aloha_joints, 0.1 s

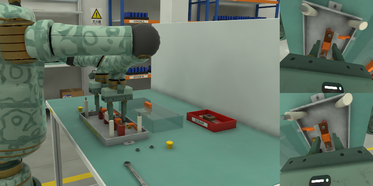R joints 102 26 -110 114 109 -85 24, 406 -84 63, -1 0 -100, -100 1 1, 40. L joints 79 27 -85 113 109 -114 33, 406 73 63, 0 0 -100, 100 0 0, 40. Torso joints 285. Base. Camera 25 -1007 392, 45 87 -22, 89 -46 0
[1.377, 0.475, -1.476, 1.979, 1.908, -1.992, 0.569, 0.36, 1.779, 0.456, -1.926, 1.994, 1.900, -1.488, 0.413, 0.36, 0.285, 0.000, 0.000, 0.000]

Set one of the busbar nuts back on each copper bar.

[1.428, 0.476, -1.476, 1.996, 1.967, -2.006, 0.594, 0.36, 1.840, 0.471, -1.904, 2.022, 1.970, -1.518, 0.398, 0.36, 0.285, 0.000, 0.000, 0.000]
